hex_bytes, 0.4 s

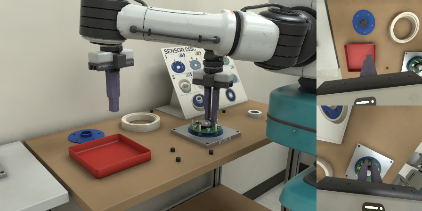R 183 349 1009, 0 100 0, 84 0 -55, 12. L -131 264 863, 0 100 0, 68 0 73, 0. Base. Camera 1236, 0 29 96, 100 0 0

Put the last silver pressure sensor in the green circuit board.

7FF800844800800800FFF800800800800800800FFF800800800
